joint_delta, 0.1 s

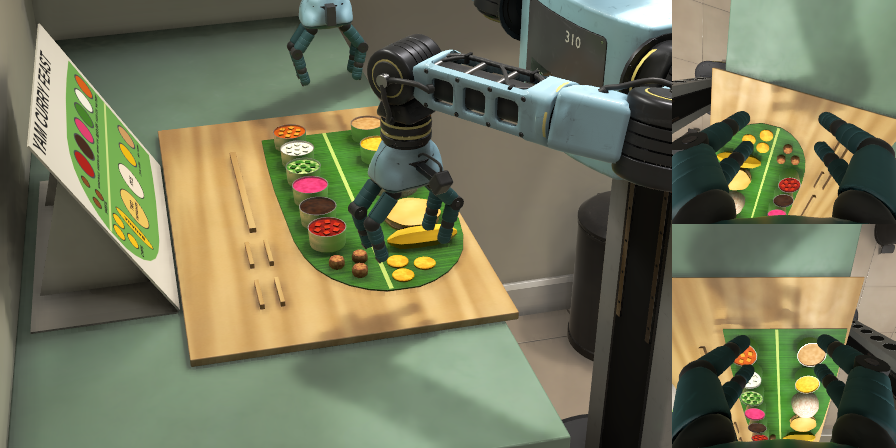R joints 104 99 -87 129 101 -102 -139, 326 -373 122, 1 6 -100, -99 17 0, 69, tips 19 -43 131, 19 43 131, -19 43 131, -19 -43 131. L joints 113 48 -101 112 106 -90 -113, 429 166 128, 0 0 -100, 100 9 1, 70, tips 18 43 129, 19 -43 129, -19 -43 129, -19 43 129. Torso joints 659. Base. Camera 911 1238 843, -29 -81 -51, -93 36 -3

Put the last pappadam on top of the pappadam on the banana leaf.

R538520469452458460432501t500500500i500500500m500500500r500499500 L499500499501499501500499t500500500i500500500m500500500r500500500 T501 B500500500
